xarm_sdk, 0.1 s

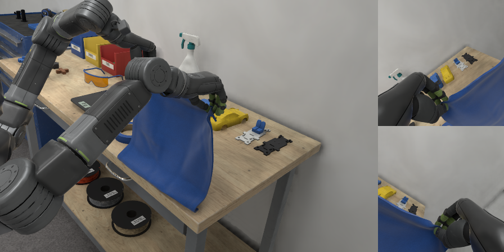R 692 115 255, 39 31 -87, 68 54 49, 0, tips 18 43 123, 21 57 126, 4 51 125, -13 47 122, -27 49 109. L 513 276 265, 17 5 -98, -74 -65 -17, 0, tips 16 -40 124, 23 -54 126, 5 -52 125, -13 -48 122, -28 -49 110. Camera 632 -619 595, 1 88 -47, 100 3 8
right.set_servo_cartesian([691.7, 114.7, 254.8, 150.3, -0.1, 128.1])
right.set_gripper_position(0)
right.move_thumb(17.7, 43.0, 123.0)
right.move_index(20.9, 57.1, 126.3)
right.move_middle(3.7, 50.8, 125.1)
right.move_ring(-13.0, 47.4, 121.7)
right.move_little(-27.2, 48.7, 109.4)
left.set_servo_cartesian([512.6, 275.8, 265.1, -170.5, -4.4, -49.4])
left.set_gripper_position(0)
left.move_thumb(16.2, -39.7, 123.9)
left.move_index(22.8, -54.0, 126.3)
left.move_middle(4.7, -51.9, 125.2)
left.move_ring(-12.5, -47.5, 122.1)
left.move_little(-27.6, -49.1, 109.6)

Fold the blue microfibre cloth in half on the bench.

right.set_servo_cartesian([698.0, 121.4, 243.6, 150.3, 0.0, 128.1])
right.set_gripper_position(1)
right.move_thumb(20.1, 72.7, 107.0)
right.move_index(19.1, 34.2, 116.0)
right.move_middle(4.5, 41.9, 120.0)
right.move_ring(-13.0, 47.3, 121.7)
right.move_little(-27.0, 48.7, 109.4)
left.set_servo_cartesian([519.3, 283.1, 252.7, -170.9, -3.3, -48.9])
left.move_thumb(19.2, -72.8, 106.7)
left.move_index(18.8, -32.2, 115.9)
left.move_middle(5.0, -42.3, 119.9)
left.move_ring(-12.5, -48.1, 122.0)
left.move_little(-27.5, -49.4, 109.6)
